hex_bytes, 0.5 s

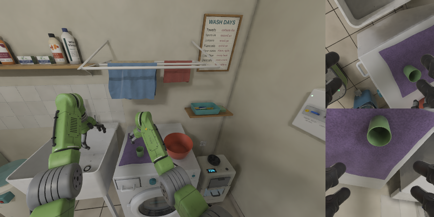R -156 528 596, -24 87 44, -87 0 -49, 82, tips 18 -49 147, 18 49 147, -18 49 147, -18 -48 147. L -391 443 497, 3 98 22, 37 -21 90, 100, tips 18 58 147, 18 -58 147, -18 -58 147, -18 58 147. Camera 736, 0 45 89, 100 0 0

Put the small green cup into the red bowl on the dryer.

8417FE85D8008008005898008008008008008008008008008008008007F37E687080080080034E800800800800800800800800800800800800
